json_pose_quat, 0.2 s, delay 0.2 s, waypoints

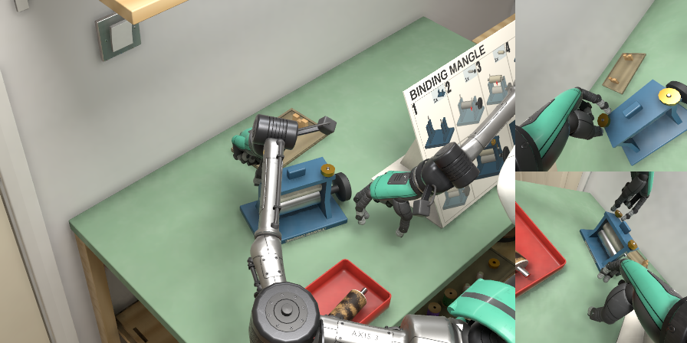R 434 18 883, 0 1 -100, 96 29 0, 59, tips 15 10 124, 24 84 126, 6 84 125, -10 40 66, -21 39 60. L 639 139 954, 0 0 -100, -90 43 0, 5, tips -2 -32 124, 32 -61 126, 7 -44 70, -10 -40 63, -22 -40 57. Base. Camera -108 850 1967, 52 -49 -70, -68 -74 1
{"right": {"position": [0.434, 0.018, 0.883], "rotation": [0.001, -0.594, -0.804, -0.002], "gripper": 0.059, "thumb": [0.015, 0.010, 0.124], "index": [0.024, 0.084, 0.126], "middle": [0.006, 0.084, 0.125], "ring": [-0.010, 0.040, 0.066], "little": [-0.021, 0.039, 0.060]}, "left": {"position": [0.639, 0.139, 0.954], "rotation": [0.000, -0.532, 0.847, 0.000], "gripper": 0.005, "thumb": [-0.002, -0.032, 0.124], "index": [0.032, -0.061, 0.126], "middle": [0.007, -0.044, 0.070], "ring": [-0.010, -0.040, 0.063], "little": [-0.022, -0.040, 0.057]}, "base": [0.000, 0.000, 0.000]}

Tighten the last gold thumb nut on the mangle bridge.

{"right": {"rotation": [0.001, -0.595, -0.804, -0.008], "index": [0.024, 0.083, 0.126], "middle": [0.006, 0.083, 0.125]}, "left": {"position": [0.639, 0.139, 0.955], "rotation": [0.000, -0.528, 0.849, -0.001], "gripper": 0.018, "thumb": [0.017, -0.025, 0.124], "index": [0.014, -0.068, 0.125], "ring": [-0.010, -0.040, 0.062], "little": [-0.021, -0.040, 0.057]}, "base": [0.000, 0.000, -0.001]}
